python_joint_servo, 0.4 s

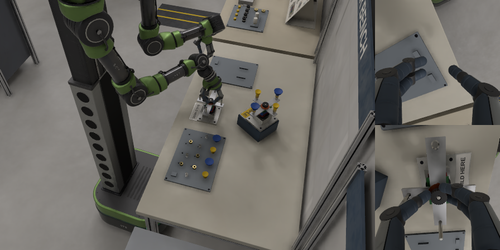R joints -58 11 80 -34 -70 -119, 389 171 112, 0 0 -100, -100 -6 0, 18, tips 0 -19 144, 12 11 144, -12 21 146. L joints 46 -9 104 -40 -105 -81, 246 488 120, 0 0 -100, -89 46 0, 36, tips 0 27 145, 12 -26 147, -12 -26 146. Torso joints 841. Base. Camera 709 -1020 1374, -22 61 -76, 94 35 1
right.servo_j([-1.020, 0.198, 1.405, -0.592, -1.220, -2.085])
right.gripper.move(0.018)
right.move_thumb(0.000, -0.019, 0.144)
right.move_index(0.012, 0.011, 0.144)
right.move_middle(-0.012, 0.021, 0.146)
left.servo_j([0.797, -0.149, 1.821, -0.696, -1.833, -1.410])
left.gripper.move(0.036)
left.move_thumb(0.000, 0.027, 0.145)
left.move_index(0.012, -0.026, 0.147)
left.move_middle(-0.012, -0.026, 0.146)
torso.move(0.841)
base.move(0.000, 0.000, 0.000)

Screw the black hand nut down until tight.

right.servo_j([-1.022, 0.198, 1.419, -0.590, -1.228, -2.093])
right.gripper.move(0.024)
right.move_thumb(0.000, -0.022, 0.144)
right.move_index(0.012, 0.016, 0.145)
right.move_middle(-0.012, 0.022, 0.146)
left.servo_j([0.796, -0.150, 1.821, -0.696, -1.833, -1.409])
